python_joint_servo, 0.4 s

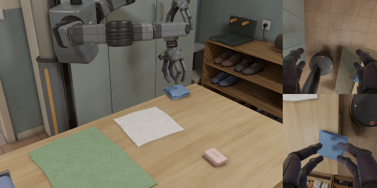R joints 104 35 -107 97 -92 83 107, 592 -75 84, 15 -15 -98, -68 70 -21, 43, tips 22 -31 176, 22 31 176, -22 31 176, -22 -30 176. L joints 107 70 -91 88 -84 106 -22, 586 392 258, 0 0 -100, 76 -65 0, 151, tips 22 88 176, 22 -88 176, -22 -88 176, -22 88 176. Torso joints 602. Camera 627 -1550 759, -13 88 -46, 99 14 -1
right.servo_j([1.811, 0.611, -1.870, 1.687, -1.597, 1.445, 1.859])
right.gripper.move(0.043)
right.move_thumb(0.022, -0.031, 0.176)
right.move_index(0.022, 0.031, 0.176)
right.move_middle(-0.022, 0.031, 0.176)
right.move_ring(-0.022, -0.030, 0.176)
left.servo_j([1.872, 1.228, -1.585, 1.537, -1.473, 1.845, -0.381])
left.gripper.move(0.151)
left.move_thumb(0.022, 0.088, 0.176)
left.move_index(0.022, -0.088, 0.176)
left.move_middle(-0.022, -0.088, 0.176)
left.move_ring(-0.022, 0.088, 0.176)
torso.move(0.602)

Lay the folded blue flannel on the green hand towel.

right.servo_j([1.874, 0.451, -1.932, 1.774, -1.775, 1.538, 2.108])
right.gripper.move(0.069)
right.move_thumb(0.022, -0.044, 0.176)
right.move_index(0.022, 0.044, 0.176)
right.move_middle(-0.022, 0.043, 0.176)
right.move_ring(-0.022, -0.044, 0.176)
left.servo_j([1.872, 1.229, -1.585, 1.538, -1.473, 1.844, -0.380])
